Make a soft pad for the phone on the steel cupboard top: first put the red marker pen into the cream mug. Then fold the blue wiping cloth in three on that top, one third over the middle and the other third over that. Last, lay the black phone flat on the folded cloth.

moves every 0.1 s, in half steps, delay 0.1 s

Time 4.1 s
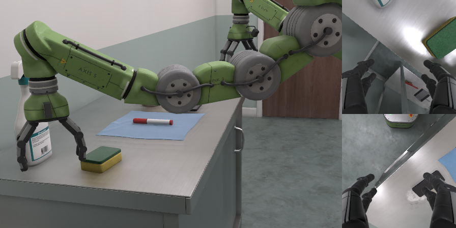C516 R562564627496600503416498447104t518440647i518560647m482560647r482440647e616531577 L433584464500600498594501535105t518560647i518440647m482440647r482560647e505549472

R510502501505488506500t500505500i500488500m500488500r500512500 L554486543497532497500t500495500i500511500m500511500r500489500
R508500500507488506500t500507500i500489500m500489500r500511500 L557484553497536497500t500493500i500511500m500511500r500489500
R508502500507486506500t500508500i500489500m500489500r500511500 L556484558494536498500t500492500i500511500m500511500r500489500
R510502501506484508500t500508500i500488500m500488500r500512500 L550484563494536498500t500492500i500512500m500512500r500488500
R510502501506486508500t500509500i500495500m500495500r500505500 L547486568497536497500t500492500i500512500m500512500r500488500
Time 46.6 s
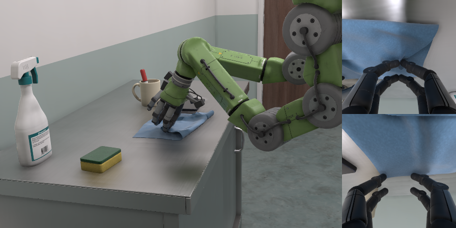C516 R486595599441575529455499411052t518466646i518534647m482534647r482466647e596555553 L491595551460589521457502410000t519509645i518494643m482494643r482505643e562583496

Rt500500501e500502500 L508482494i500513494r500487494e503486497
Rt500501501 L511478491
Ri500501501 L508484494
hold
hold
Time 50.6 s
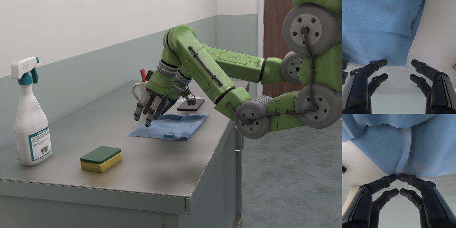C516 R484595594441575530455500411003t518488644i518507643m482508643r482492643e594554551 L478587548458590513471500404051t519534647i518467647m482466646r482534646e555576500

R500498492t500505499i500495499m500493498r500507498 L462526524
R502498494t500501500i500500501m500498500r500501500 L469538514
Rt500501500r500501500 L484532506
Rt500503500i500498500m500497500r500503500 L496522501
Rt500504499i500496498m500495498r500506498 L502514499
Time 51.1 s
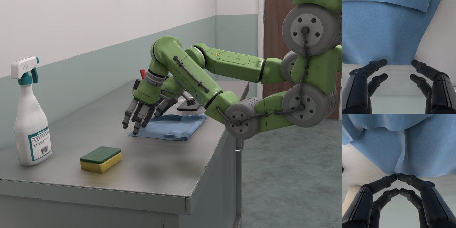C516 R484595593441575530455500411000t518490644i518506643m482507644r482493644e594554551 L470594552457590513471500404051t519534647i518466647m482466646r482534646e549578504

Ri500497500m500496499r500504499 L504512499
R502494499t501503499 L504510499
R502488499 Li500499500
R504480499i500497499
R507476498r500504499
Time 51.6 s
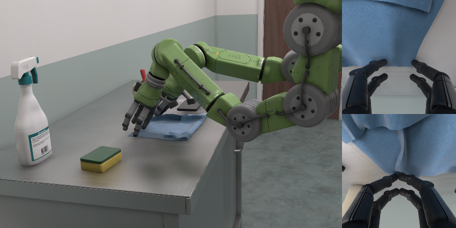C516 R484594593441575530455500411000t519491645i518506645m482506644r482493644e594554551 L470595552457589514471501404051t519534647i518467646m482466646r482534646e549579504

R507484498m500496499
R504492499t500504499i500495498m500494498r500506498
Rt500497502i500502502m500502502r500498502
Rt500500502i500500502m500499502r500501502 Li500499501
Rt500501502i500499502
Rt500504501m500496501r500504501
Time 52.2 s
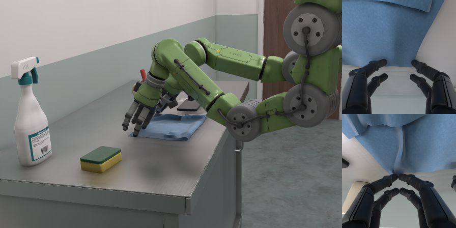C516 R485591593441575530455500411000t519491646i518506646m482508646r482492646e594554550 L470595552457589514471500404051t519534647i518466646m482466646r482534646e549579504

R501498502t500494500i500509500m500508500r500492500 L502502499t500497500i500502500m500503500r500497500
R499496504501500502500t499487499i500514499m500514499r500486499 L502490499t500492498i500511498m500511498r500489498
R500496506503500505500t499486499i500516499m500515499r500485499 L497482503t500486497i500519496m500519496r500481496
R500496506503500505500t500491500i500511500r500489500 L488482511t500501500i500499500m500499500r500501500
R500494506503500505500 L486492512i500493502m500493502r500507502
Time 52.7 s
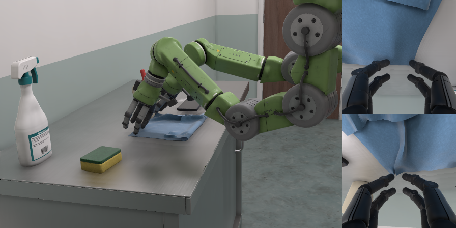C516 R484591594440574530455500411020t518481646i518517646m482518646r482483646e595554551 L469594553457589514471500404034t519526645i518476645m482476645r482524645e548578504

R500494506503502505500 L494502507
R503498505 L502508501
R504506501 L502510499
R504512499 L502510499
R502516499 L502510499
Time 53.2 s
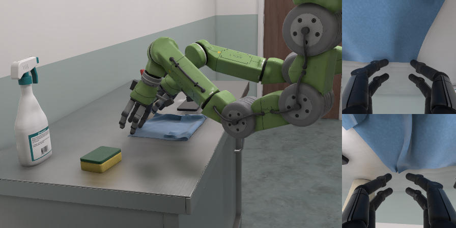C516 R483591595438572532454500411029t519477647i518523646m482523647r482477647e595555551 L467595554457589514471500404046t519532646i518469647m482469647r482531647e547578506

R502518499 L502510499i500499500
R502518499
R502514499 L502510499498500499500
hold
Li500499501
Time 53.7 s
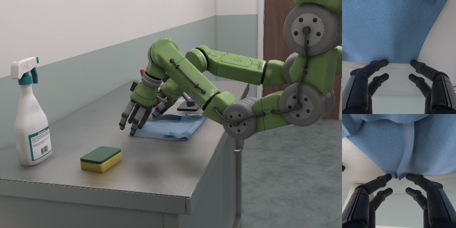C516 R483595595438572532454500411029t519477647i518523646m482523647r482477647e595556551 L467595554457589514471501404046t518531646i518469646m482469647r482531647e547578505

Lt500500501
hold
R502508499t500501500i500499500m500498500r500502500 L504510501i500501500m500502499r500498499
R501508496t500506498i500492498m500491497r500510497 L505510506t500494499i500509499m500510498r500490498
R500508494t500512496i500484495m500484494r500517494 L504510507t500488497i500517496m500518496r500482496
R500506492t500514495i500481493m500481493r500519492 L504510507t500484496i500520495m500520495r500480495
R500504492t500511497i500485495m500486495r500514495 L504508507t500486496i500518495m500516495r500483495
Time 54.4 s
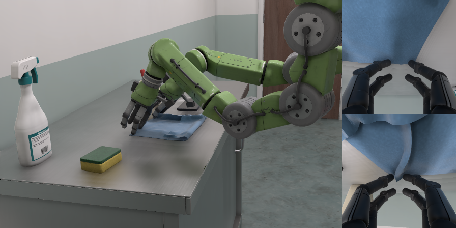C516 R483595595438572532454500411011t518485644i518513643m482512643r482489643e595556551 L467596555457589513471500404029t518525645i518479644m482481644r482519644e547578506

R498502491t500507498i500491497m500491497r500509497 L506506508t501489498i500512497m500512497r500488497
R500500494t500506499i500493498m500492498 L506502508t501491499i500509498m500508498r500492498
R500500494t500507498i500492497r500508497 L506502508i500505500m500505500
R500500492i500491497m500491497r500509497 L506502508t500494499i500506499m500507498r500493498
Rt500508498 L506502508t500496500i500504500m500506499r500495499
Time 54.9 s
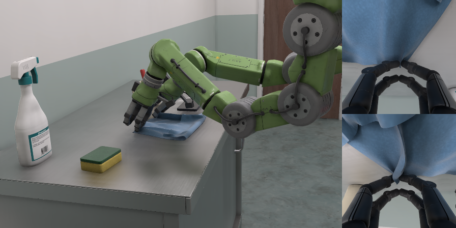C516 R482595593438572532454500411001t518490643i518507642m482506642r482494642e594555550 L468596558457589513471500404000t519511642i518494641m482494642r482506641e547578507

R501500496i500490496m500490496r500510496 L506502508t500494499i500506498m500508497r500492498
Rt500509497i500489496 L506502508t500493499i500507498m500509497r500491497
R502500499i500488495m500489495r500511495 L504502507t500492498i500509497m500510496r500489496
Rt501509496 L504502507t500492497m500511496
Rm500488495 L505502506t500491496i500511495m500512495r500488495
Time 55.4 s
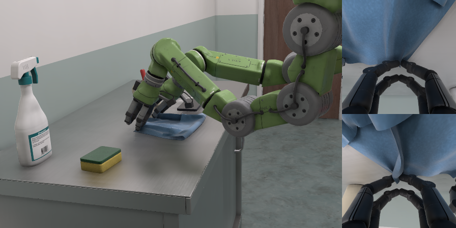C516 R482595592438572532454500411000t518491645i518507643m482506643r482494643e594555549 L468596560457589513471500404000t518510644i518494643m482494643r482506643e547578508

Li500510495
Rt500510496 Lt500491497i500510496m500511495r500489495
Rr500512495 Li500511496m500512495r500488495
Ri500487495 Lt500490496i500511495
Li500512495m500513494r500487494
Rm500488494 Lt500489496
Rt500511495m500487494r500513494
hold
R504498501 L504500501t500489495i500513494m500514494r500486494
R504492501i500486494 L504496501i500514494
